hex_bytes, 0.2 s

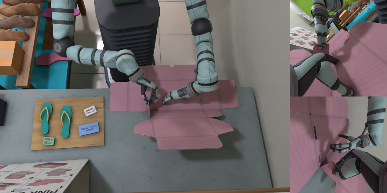R 51 918 306, 1 62 -79, 100 0 1, 0, tips 12 31 104, 16 42 105, 4 43 105. L 170 967 338, -2 100 -1, 97 2 24, 81, tips 13 7 103, 18 -89 104, 4 -90 105. Base. Camera 981, 3 94 34, 100 -4 0

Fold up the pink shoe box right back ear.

7F77FB805800800800FFF7E97B882480182481E80081E817800800800800800800000800800800800800800800800800800800800
